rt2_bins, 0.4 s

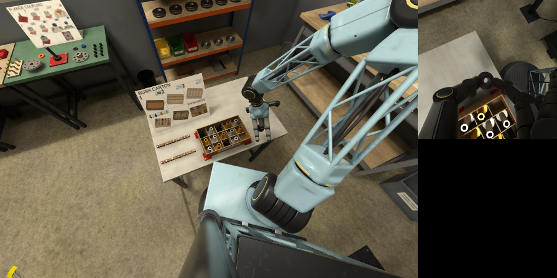R 507 -3 171, -1 -47 -88, -100 -7 5, 18, tips 0 -22 175, 30 125 157, 0 18 177, -30 119 162. Base. Head 13 65. Camera 0 216 887, 42 9 -90, 22 -98 0

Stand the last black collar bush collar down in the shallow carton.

0 104 177 133 128 128 100 250 128 128 128 128 128 128 128 128 128 128 128 128 128 128 128 128 128
